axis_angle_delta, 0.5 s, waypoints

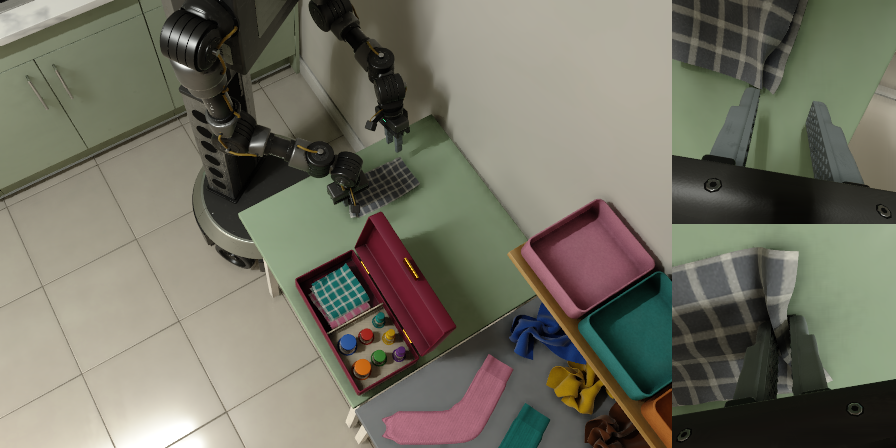R 414 -144 14, 5 7 -100, -58 -81 -8, 11. L 457 67 62, 26 -16 -95, -81 49 -31, 36. Base. Camera 714 -936 1753, -16 37 -91, 89 46 3

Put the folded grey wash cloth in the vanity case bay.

right position: 0.4 0.5 0.0; rotation: 0.96 -0.29 -0.01 0.1; gripper: 0.8
left position: 0.0 0.0 0.0; rotation: 0.29 0.95 0.14 0.3
base: 0.0 0.0 0.1
